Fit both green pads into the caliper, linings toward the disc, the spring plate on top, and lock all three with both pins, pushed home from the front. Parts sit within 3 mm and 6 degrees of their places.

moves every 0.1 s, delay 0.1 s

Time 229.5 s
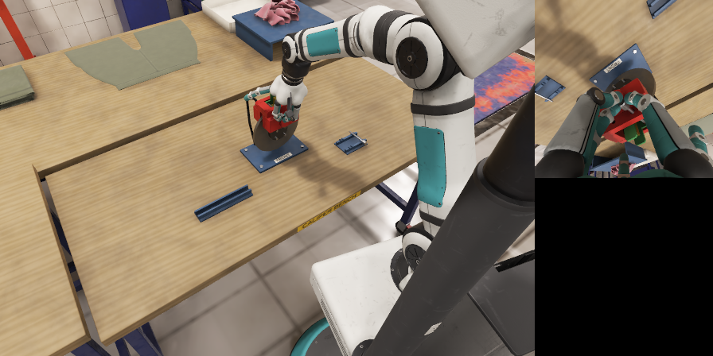C548 R510669468485597521446474580151t500484647i513497649m569594630r431595630l486497650e563567372

Ri506497500l494497500
Ri506497500l494497500
Ri506498500l494498500
Ri506498500l494498500
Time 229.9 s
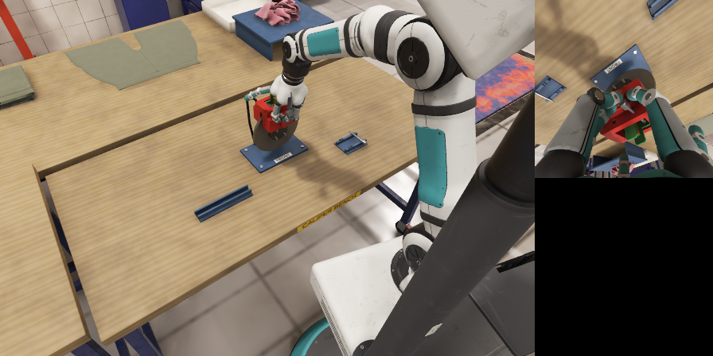C548 R510669468485597521446474580150t500484647i521494650m569594630r431595630l479494651e563567372

Ri506498500l494498500
Ri506498499l494498499
Ri506498499l494498499
Ri506498499l494498499
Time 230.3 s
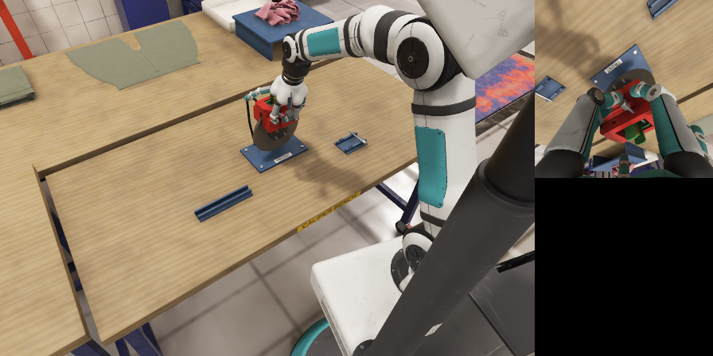C548 R510669468485597521446475580150t500484647i527492650m569594630r431595630l472492650e563567372

Ri506498499l494498499
Ri506498499l494498499
Ri506498499l494498499
R501498500i506498499l494498498
